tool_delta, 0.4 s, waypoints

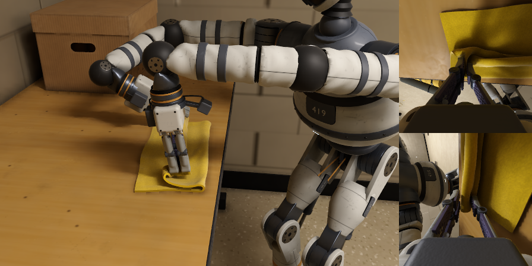R -52 449 967, 86 50 -3, -50 86 2, 24. L -42 447 717, 14 99 -1, 4 0 100, 4. Camera 494, 0 46 89, 100 0 0

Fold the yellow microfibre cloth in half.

R499479504499500500566 L500501500499500500498
